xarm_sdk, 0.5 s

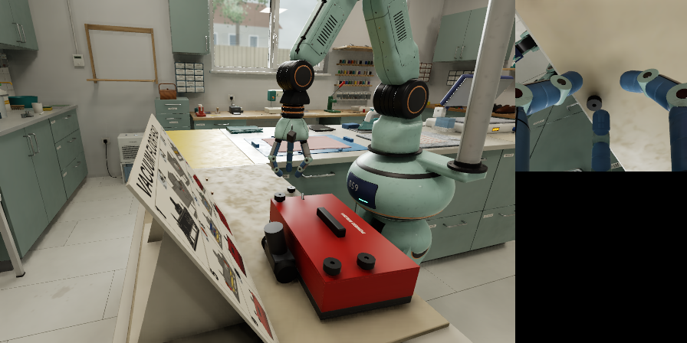R 379 47 106, 0 1 -100, 58 -82 0, 40, tips 0 -28 147, 24 14 147, -24 14 147. Base. Camera 690 705 353, -30 -90 -33, -95 31 2
arm.set_servo_cartesian([378.7, 46.9, 106.3, -179.8, -0.3, 35.3])
arm.set_gripper_position(239)
arm.move_thumb(0.0, -27.6, 146.5)
arm.move_index(24.3, 14.1, 146.8)
arm.move_middle(-24.5, 14.2, 146.7)
base.move(0.0, 0.0, 0.0)

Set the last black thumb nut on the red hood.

arm.set_servo_cartesian([339.0, -16.8, 63.2, -180.0, 0.2, 84.5])
arm.set_gripper_position(242)
arm.move_thumb(0.0, -27.7, 146.5)
arm.move_index(24.8, 14.2, 146.8)
arm.move_middle(-24.7, 14.9, 146.4)
base.move(0.0, 0.1, 0.0)
